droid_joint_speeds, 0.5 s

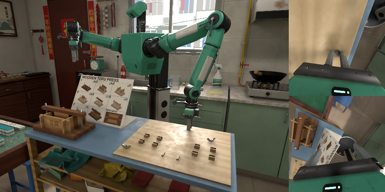R joints 104 27 -88 102 -76 95 -84, 537 -59 371, 0 -1 -100, -34 -94 1, 110. L joints 37 117 -110 123 -118 21 -36, 91 590 20, 0 0 -100, -83 -56 0, 22. Torso joints 750. Base. Camera 825 1280 476, -51 -82 -27, -85 53 0

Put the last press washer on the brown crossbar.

[0.00, 0.00, 0.00, 0.00, 0.00, 0.00, 0.00, 0.00, -0.07, 0.08, 0.11, 0.07, 0.11, 0.02, -0.09, 1.00, 0.000, 0.000, 0.000, 0.000]
